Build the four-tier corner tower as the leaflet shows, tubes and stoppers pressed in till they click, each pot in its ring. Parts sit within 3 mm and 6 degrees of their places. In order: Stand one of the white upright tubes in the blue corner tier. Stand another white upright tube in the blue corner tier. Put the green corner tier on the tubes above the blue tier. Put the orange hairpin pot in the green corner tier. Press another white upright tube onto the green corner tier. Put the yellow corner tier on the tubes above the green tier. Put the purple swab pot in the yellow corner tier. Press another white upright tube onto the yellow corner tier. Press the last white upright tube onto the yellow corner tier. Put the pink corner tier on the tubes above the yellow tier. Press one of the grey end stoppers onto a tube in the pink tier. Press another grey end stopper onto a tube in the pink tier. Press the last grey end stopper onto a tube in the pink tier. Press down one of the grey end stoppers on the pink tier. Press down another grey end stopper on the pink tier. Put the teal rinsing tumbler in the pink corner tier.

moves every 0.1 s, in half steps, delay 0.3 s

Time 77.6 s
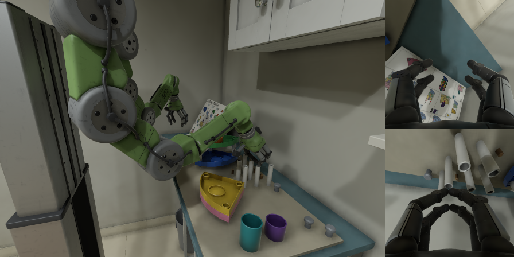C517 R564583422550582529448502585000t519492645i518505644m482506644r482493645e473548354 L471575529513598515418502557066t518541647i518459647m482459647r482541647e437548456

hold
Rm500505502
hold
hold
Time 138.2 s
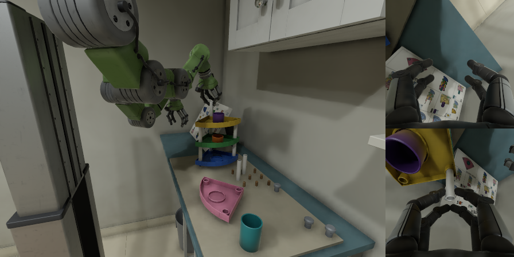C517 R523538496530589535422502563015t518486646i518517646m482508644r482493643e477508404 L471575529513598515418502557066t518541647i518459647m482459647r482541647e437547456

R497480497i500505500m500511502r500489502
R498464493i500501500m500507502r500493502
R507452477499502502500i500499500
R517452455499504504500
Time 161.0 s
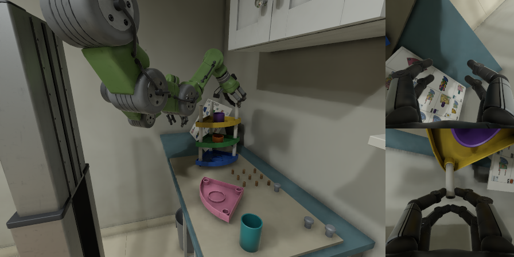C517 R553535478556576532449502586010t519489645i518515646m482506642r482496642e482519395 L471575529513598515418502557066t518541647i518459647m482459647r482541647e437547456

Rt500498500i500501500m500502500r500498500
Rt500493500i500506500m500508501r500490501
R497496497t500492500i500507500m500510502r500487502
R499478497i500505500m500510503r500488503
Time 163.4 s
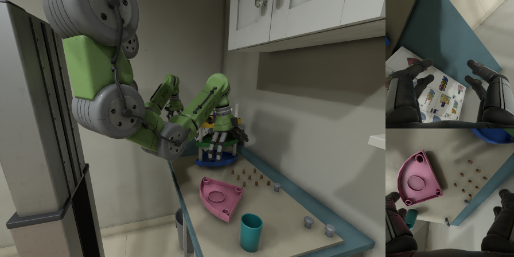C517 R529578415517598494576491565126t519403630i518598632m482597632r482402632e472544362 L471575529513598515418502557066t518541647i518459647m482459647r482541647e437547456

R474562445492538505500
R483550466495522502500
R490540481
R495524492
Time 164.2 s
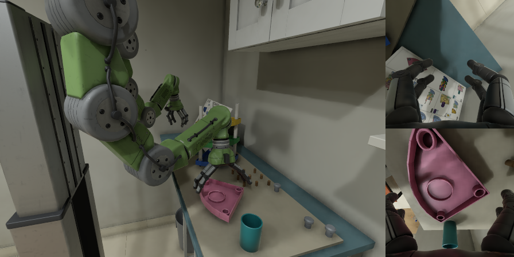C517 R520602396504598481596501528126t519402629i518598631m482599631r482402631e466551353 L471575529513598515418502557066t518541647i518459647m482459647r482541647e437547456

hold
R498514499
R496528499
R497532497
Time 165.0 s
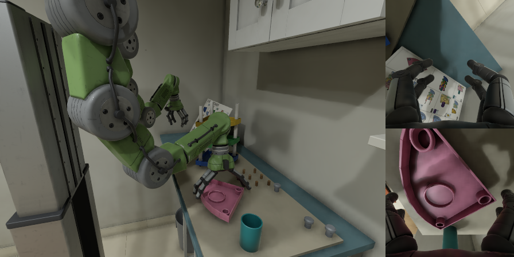C517 R520607396504598481596501528126t519402629i518598631m482599631r482402631e466553353 L471575529513598515418502557066t518541647i518459647m482459647r482541647e437547456

Rt500513508i500490506m500490506r500509505
Rt500499499i500490506m500490507r500507504
Rt500505502i500491504m500490505r500511505
Rt500519507i500469509m500468510r500532510
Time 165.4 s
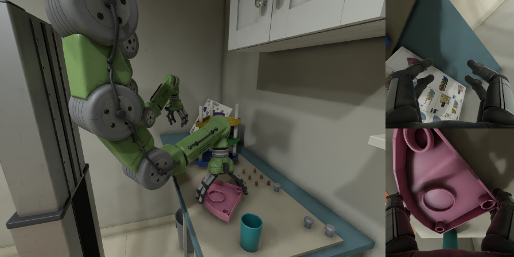C517 R520610396504598481596501528126t519414640i518586639m482587639r482414639e466553353 L471575529513598515418502557066t518541647i518459647m482459647r482541647e437547456

Rt500535510i500449509m500447509r500555510
Rt500538510i500444508m500443508r500561509
R497502497i500444507
R499498497
R499494497r500559508
R499486497
R498476499500498500500
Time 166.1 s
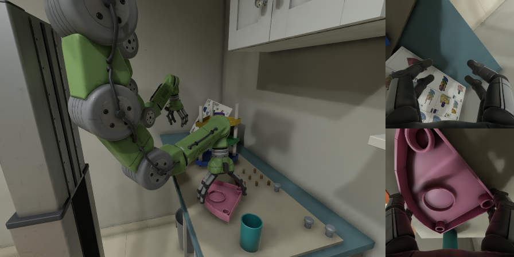C517 R520609396505598482596501528126t519418641i518582641m482582641r482418640e466553352 L471575528513598515418502557066t518541647i518459647m482459647r482541647e437547456

R497464501500492500500
R496456505500486500500
R497444514500480500500
R501434526500474500500
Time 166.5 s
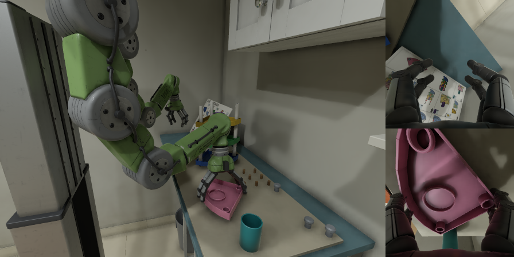C517 R520606396504598482596501530126t519418641i518582641m482582641r482418641e466552353 L471575529513598515418502557066t518541647i518459647m482459647r482541647e437547456

R500424539498468499500e515462529
R503418548498464499500e517444534
R504416551499464502500e516434536
R504416551499464502500e515430533
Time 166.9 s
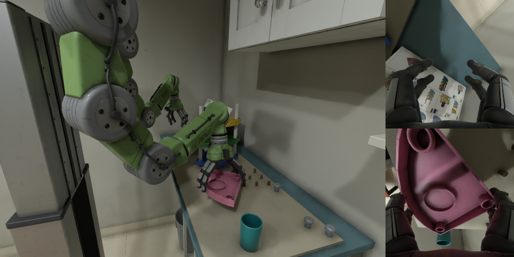C517 R520596399507598483591501542126t519418641i518582641m482582641r482418641e467550355 L471575528513598515418502557066t518541647i518459647m482459647r482541647e437547456

R504418551500464500500e513428533
R505422549500464500500e511434532
R504424551502462501500e513436535
R503426555502464501500e514440537
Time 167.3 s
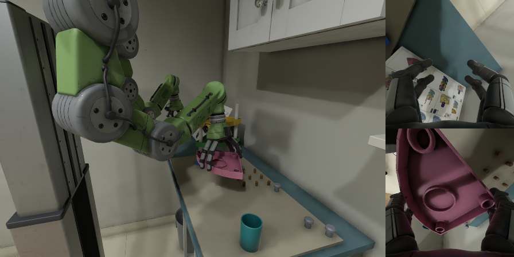C517 R522577411512598485575502567126t519418641i518582641m482582641r482418641e470534363 L471575529513598515418502557066t518541647i518459647m482459647r482541647e437547456

R503424559503464499500e514442542
R505418560501464498500
R505420555501464498500
R504424553502464501500
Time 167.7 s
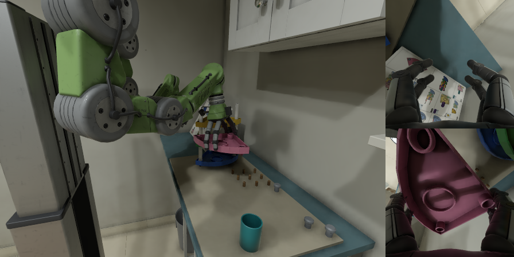C517 R523564421514598488557502582126t519418641i518582641m482582641r482418641e472524369 L471575529513598515418502557066t518541647i518459647m482459647r482541647e437547456

R501426554502462501500
R500424558502462501500
R499428559501464498500
R500432562501464498500
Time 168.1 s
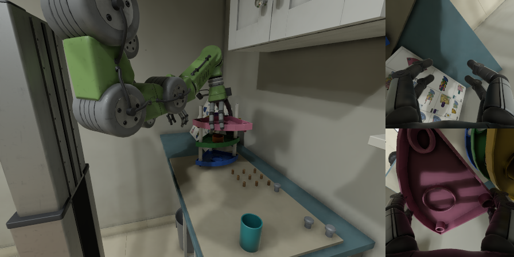C517 R525548434517598492534502594126t519418641i518582641m482582641r482418641e476512377 L471575529513598515418502557066t518541647i518459647m482459647r482541647e437547456

R497438570502464501500
R496444578502462501500
R497460582503462499500
R494476583503464499500
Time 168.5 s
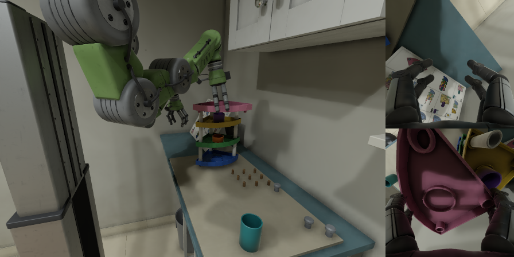C517 R526532449519598497504502600126t519418641i518582641m482582641r482418641e479497390 L471575529513598515418502557066t518541647i518459647m482459647r482541647e437547456

R493494576503470499500
R493508564504476500500e504482540
R495524541504486500500e503496525
R499528521e501510513
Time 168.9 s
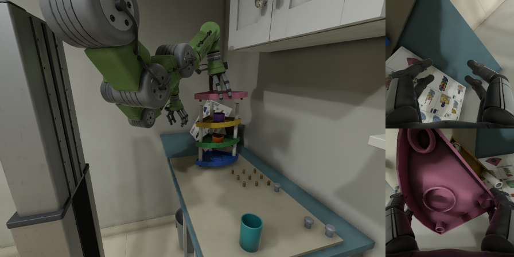C517 R526525465518598501481502598126t519418641i518582641m482582641r482418641e481490399 L471575529513598515418502557066t518541647i518459647m482459647r482541647e437547456

R500524506e502518507
R498512499
hold
hold
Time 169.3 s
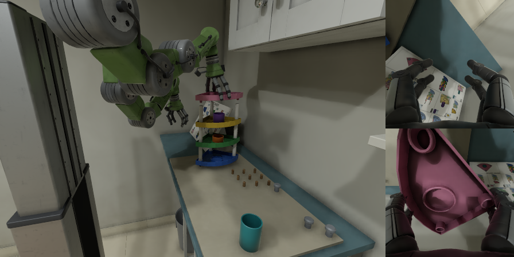C517 R526529476518598504470502595126t519418641i518582641m482582641r482418641e482488405 L471575529513598515418502557066t518541647i518459647m482459647r482541647e437548456

hold
hold
R500498496499500502500
R500496496499500504500
R499500497
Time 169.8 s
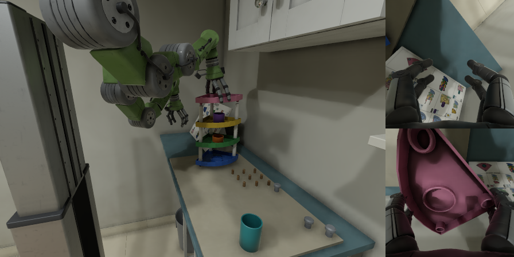C517 R526531476518598505470501595126t519418641i518582641m482582641r482418641e482490405 L471575529513598515418502557066t518541647i518459647m482459647r482541647e437548456

R498504499
R497508497
R497506497t499536509i501444508m501445508r501558508
R497508497
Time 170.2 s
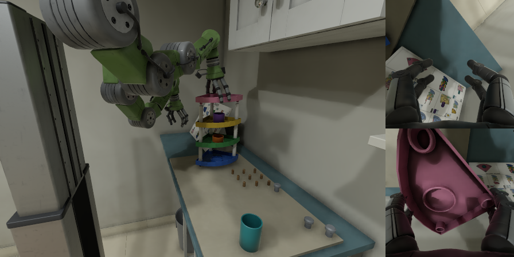C517 R526531476517599504470501595126t519418641i518582641m482582641r482418641e482489405 L471575529513598515418502557066t518541647i518459647m482459647r482541647e437548456

R497506497
R497506497
R500504496
hold
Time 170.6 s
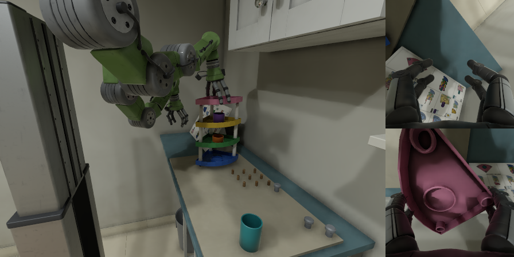C517 R526533477517599504470501595126t519419641i518581641m482582641r482419641e482490405 L471575529513598515418502557066t518541647i518459647m482459647r482541647e437548456

R498502495
R497502497500500500500
Rt499536508i501444507m501445507r501557507
Rt499529508i501455509m501456509r501546509
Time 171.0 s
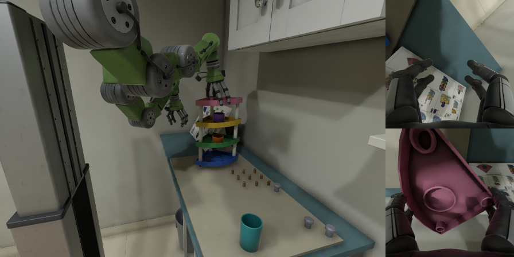C517 R526534477517599505470500595126t519419641i518582641m482582641r482419641e482491405 L471575529513598515418502557066t518541647i518459647m482459647r482541647e437548456

Rt500510504i500483506m500484506r500517506
Rt500499500i500501500m500501500r500499500
Rt500499499i500501499m500501499r500499499
Rt500498499i500501499m500501499r500499499
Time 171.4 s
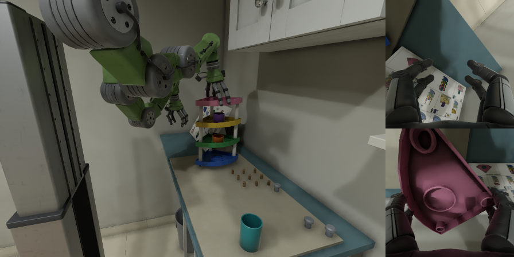C517 R526534477516599505470500595126t519419641i518582641m482582641r482419641e482492405 L471575529513598515418502557066t518541647i518459647m482459647r482541647e437548456

Rt500498498i500501499m500501499r500499499
Rt500494496i500504497m500504497r500495497
Rt500488490i500512493m500512493r500486492
R498494495t500491493i500512493m500513492r500486492
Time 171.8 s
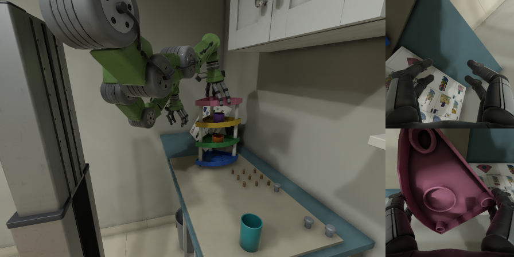C517 R526534477516599505470500595126t519416640i518585639m482585639r482416639e482492405 L471575529513598515418502557066t518541647i518459647m482459647r482541647e437548456

R495480496t499495497i500506496m500507496r500493496
R493460497t499500501i500499500m500499500r500501500
R483440494500502500500r500503502
R470424489500504500500m500498501
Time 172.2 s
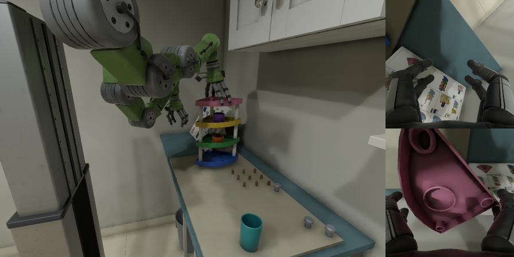C517 R526534477516599505470501595126t519406631i518596633m482597632r482403632e482491405 L471575529513598515418502557066t518541647i518459647m482459647r482541647e437548456

R449420472498508499500
R432426453498510499500
R442448427498510499500
R465474406498510499500t500502502i500497502m500497502r500501501
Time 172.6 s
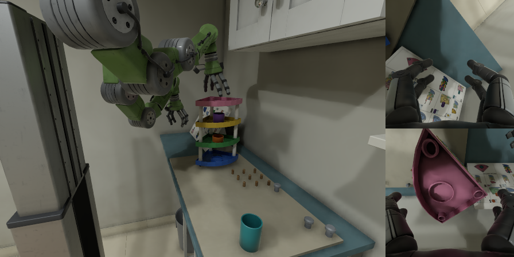C517 R523523476517599505471500596126t518406633i518593634m482594634r482405633e481485405 L471575529513598515418502557066t518541647i518459647m482459647r482541647e437548456

R496510396497510501500t500507506i500492506m500492506r500507504
R524540396496512500500t500512509i500488509m500488509r500511507e500546432 Le501498503
R544554401496512500500t500512508i500488508m500489507
R554558407496512500500t500512508i500487508m500487508r500511508
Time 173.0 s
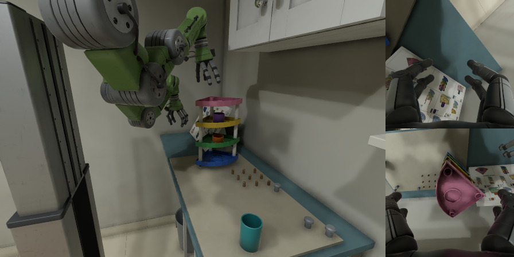C517 R512512463518598504477500597126t518406633i518593634m482594634r482406634e474483395 L471575529513598515418502557066t518541647i518459647m482459647r482541647e437548456

R560558416496514500500t500509505i500487505m500486505r500511507
R562562421496514500500t500509503i500488503m500488504r500512505
R561562423496514499500t500508501i500489501m500490502r500514503
R561560423497514497500i500488500m500490500r500511501
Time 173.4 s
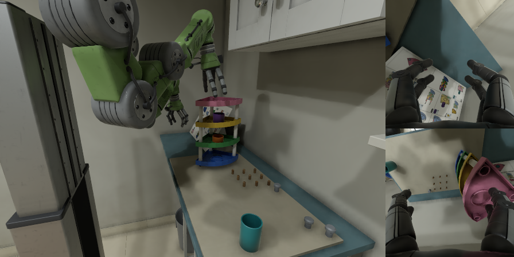C517 R521523441518598502486501599126t518422645i518578645m482579644r482418642e475496378 L471575528513598515418502557066t518541647i518459647m482459647r482541647e437548456

R561558423499514497500t500503500i500488500m500487500r500512500
R561560424498514499500t500504500i500488500m500488500r500512500
R562560427499514497500t500509500i500488500m500488500r500512500
R561558429497516497500t500510500i500488500m500488500r500512500
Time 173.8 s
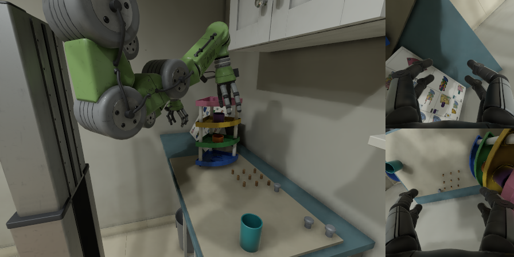C517 R534535425519598498496502600114t518431647i518562647m482564647r482434647e478507370 L471575529513598515418502557066t518541647i518459647m482459647r482541647e437548456

R559556428497516497500t500510500i500488500m500488500r500512500
R560556426500516496500t500509500i500488500m500488500r500512500
R561558424500516496500t500509500i500488500m500488500r500512500e511532470
R561558423500516496500t500510500i500488500m500488500r500512500e514530473 Le500496500
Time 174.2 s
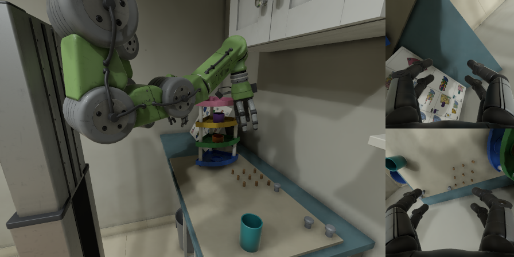C517 R545546412520598496505503600093t518440647i518549647m482551646r482447647e480514365 L471575528513598515418502557066t518541647i518459647m482459647r482541647e437548456

R563560423500516496500t500510500i500489500m500488500r500512500
R562562425500518496500t500510500i500495500m500495500r500511500
R564564428500518496500t500510500i500496500m500495500r500505500
R563566430500518494500t500512500m500497500r500504500
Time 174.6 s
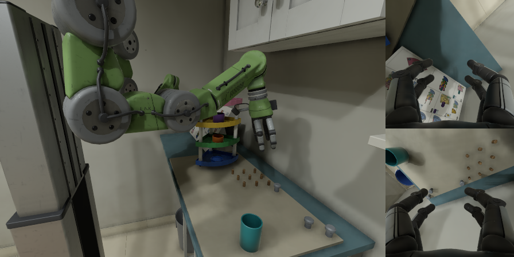C517 R558559397521598493517504598067t518452647i518535647m482537647r482462647e483521359 L471575529513598515418502557066t518541647i518459647m482459647r482541647e437547456

R562566427500518494500t500505500m500499500
R559566424500520494500t500508499i500486497m500486497r500515497
R555568429498520493500t500502500i500499500m500499500r500501500
R547574437498518493500t500505499i500496499m500495499r500504499
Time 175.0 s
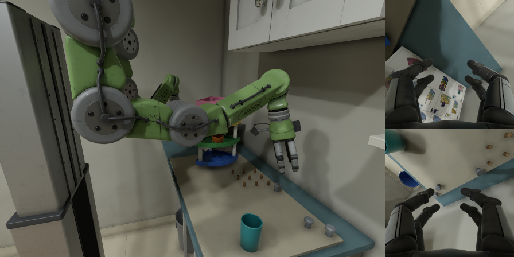C517 R571572382522597490529503596048t518465647i518529647m482529647r482471647e488528355 L471575529513598515418502557066t518541647i518459647m482459647r482541647e437547456

R536572449500516494500t500502500i500506501m500505501r500494501
R522566464500514494500
R513552477500508494500m500504501
R509540488
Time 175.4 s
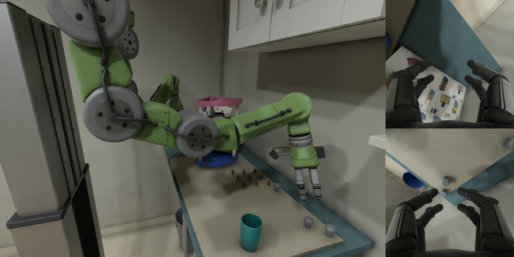C517 R584589366523596486544503590035t518472646i518523646m482524646r482477646e495533351 L471575528513598515418502557066t518541647i518459647m482459647r482541647e437547456

R503524497501500498500
R500512500
hold
hold
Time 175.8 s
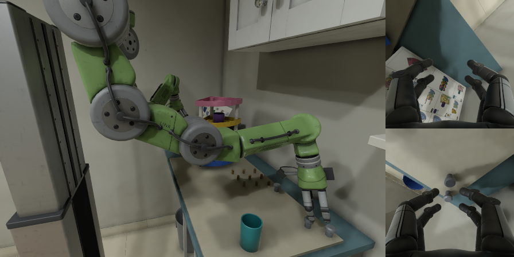C517 R587600361525596484549502587038t518472646i518527646m482527647r482473646e496536350 L471575528513598515418502557066t518541647i518459647m482459647r482541647e436547456

hold
R499500497
hold
R496508499
R494518500
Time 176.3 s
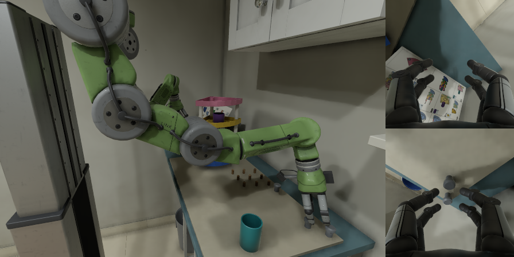C517 R587601362525596485548502587038t518472646i518527646m482527647r482473646e496536350 L471575529513598515418502557066t518541647i518459647m482459647r482541647e437547456

R494522500
R496518499t500502500i500498500m500498500r500502500
R496512499t500507500i500493500m500492500r500507500
R497508497t500509500i500492500m500492500r500508500
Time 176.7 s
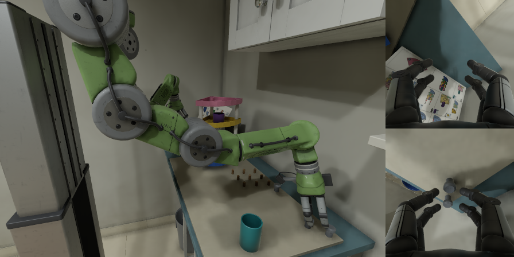C517 R586604362525596485548502587038t518472646i518527646m482527647r482473646e495537350 L471575529513598515418502557066t518541647i518459647m482459647r482541647e437547456

R499504497t500503500i500494499m500494499r500506499
Rt500501500i500499500m500499500r500501500
Rt500504500i500496500m500496500r500504500
Rt500505499i500495499m500494499r500505499
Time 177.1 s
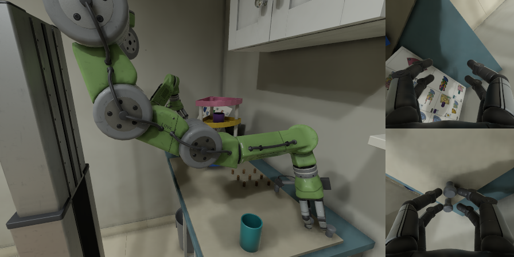C517 R586606362525596485548502587024t518480646i518520646m482520647r482480646e495537350 L471575529513598515418502557066t518541647i518459647m482459647r482541647e437547456

Rt500508497i500488496m500488496r500511496
Rt500510496i500484494m500486494r500514495
R499494497
R498490499t500511496i500483494m500493497r500508497
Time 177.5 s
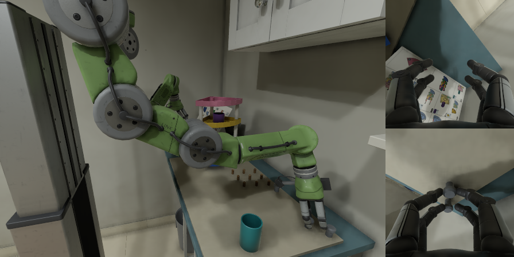C517 R586606362525596485548502587022t518481646i518519646m482514645r482486645e495537350 L471575529513598515418502557066t518541647i518459647m482459647r482541647e437547456

R495478502500498500500t500512496
R489468511500496500500r500504499
R479456522500492500500m500496499
R468446535500490500500
